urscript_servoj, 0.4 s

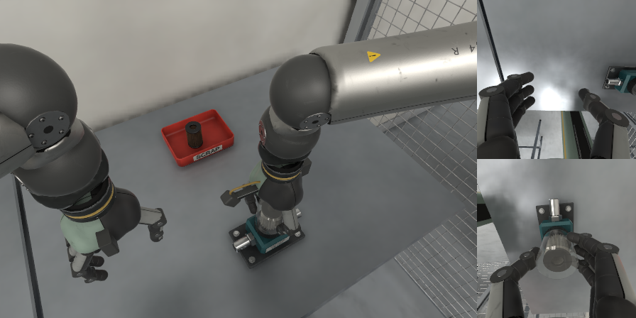R joints 102 -15 -105 80 -75 15 162, 440 160 106, 0 0 -100, 92 38 0, 51, tips 0 -34 145, 23 25 146, 0 35 146, -23 26 146. L joints 150 75 -146 128 -84 12 -114, 379 404 165, 0 0 -100, 34 -94 0, 73, tips 0 46 145, 23 -44 146, 0 -45 146, -23 -44 147. Torso joints 754. Base. Camera 188 258 625, 59 -8 -80, -12 -99 1
servoj([1.7814, -0.2586, -1.8245, 1.3922, -1.3029, 0.2547, 2.8349]) # right
rq_move(151) # right
set_thumb([0.000, -0.034, 0.145]) # right
set_index([0.023, 0.025, 0.146]) # right
set_middle([0.000, 0.035, 0.146]) # right
set_ring([-0.023, 0.026, 0.146]) # right
servoj([2.6149, 1.3127, -2.5520, 2.2322, -1.4709, 0.2014, -1.9841]) # left
rq_move(108) # left
set_thumb([0.000, 0.046, 0.145]) # left
set_index([0.023, -0.044, 0.146]) # left
set_middle([0.000, -0.045, 0.146]) # left
set_ring([-0.023, -0.044, 0.147]) # left
set_torso([0.754])
set_base([0.000, 0.000, 0.0000])

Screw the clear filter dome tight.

servoj([1.7754, -0.2611, -1.8175, 1.3851, -1.3125, 0.2507, 2.8752]) # right
rq_move(142) # right
set_thumb([0.000, -0.037, 0.145]) # right
set_index([0.023, 0.027, 0.147]) # right
set_middle([0.000, 0.038, 0.146]) # right
set_ring([-0.023, 0.028, 0.147]) # right
rq_move(109) # left
set_middle([0.000, -0.044, 0.146]) # left
set_base([0.000, 0.000, 0.0001])
